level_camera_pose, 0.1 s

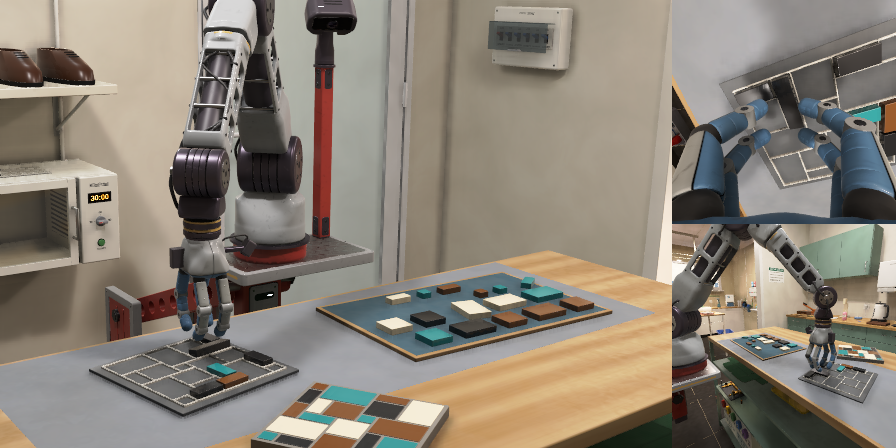R -203 517 1436, 0 100 0, 50 0 -86, 30, tips 18 -24 146, 18 23 146, -18 23 146, -18 -23 146. Camera 570, 1 23 97, 100 -2 0
R449629609500600500550500414030t500500500i500500500m500500500r500500500

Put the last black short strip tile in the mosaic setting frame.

R449629608500600500561500421030m500499500r500501500
